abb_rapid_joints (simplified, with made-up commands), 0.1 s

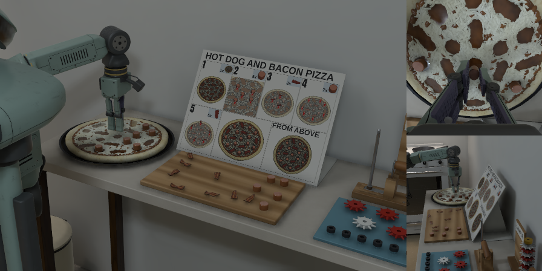R joints -56 107 80 85 74 101 53, 762 101 63, 0 0 -100, 100 8 0, 16. Torso joints 564. Camera -501 -775 711, 82 39 -41, 44 -90 3
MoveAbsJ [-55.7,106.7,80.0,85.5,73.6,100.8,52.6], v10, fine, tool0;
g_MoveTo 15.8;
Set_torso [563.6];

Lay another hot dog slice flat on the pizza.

MoveAbsJ [-55.8,106.8,80.1,85.5,73.8,100.8,52.7], v30, fine, tool0;
g_MoveTo 14.0;
